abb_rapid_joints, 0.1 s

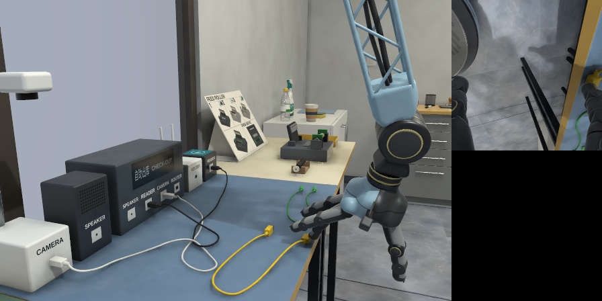R joints -13 57 -13 145 15 -30 18, 420 -94 5, 17 -30 -94, 88 -38 28, 152, tips 0 -93 176, 30 125 157, 0 88 179, -30 125 156. Torso joints 604. Camera 603 678 382, 11 -97 -21, -99 -11 -1
MoveAbsJ [-12.8,56.7,-13.4,145.1,15.0,-29.9,17.8], vmax, fine, tool0;
g_MoveTo 152.3;
Set_thumb [0.0,-92.9,175.8];
Set_index [30.3,124.7,157.0];
Set_middle [0.0,88.2,179.1];
Set_ring [-30.3,124.8,156.4];
Set_torso [603.6];

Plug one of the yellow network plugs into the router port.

MoveAbsJ [-12.7,55.5,-13.8,145.4,14.7,-28.6,17.4], vmax, fine, tool0;
Set_thumb [0.0,-92.7,175.9];
Set_middle [0.0,89.2,179.1];
